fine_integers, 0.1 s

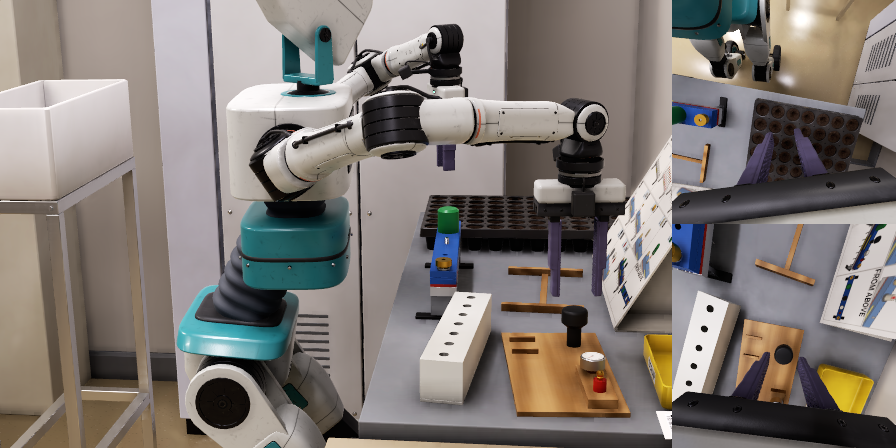R 506 -344 103, 0 0 -100, 100 2 0, 52. L 329 293 172, 0 0 -100, -24 97 0, 38. Base. Camera 252 -1898 615, -7 96 -25, 100 7 -3
50606,-34442,10320,21938,22474,-28,5157,32939,29265,17173,-3755,31147,34,3791,0,0,0

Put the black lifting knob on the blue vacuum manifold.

50609,-34426,10025,21941,22466,-25,5157,32967,29254,17147,-3755,31147,33,3791,7,-3,3
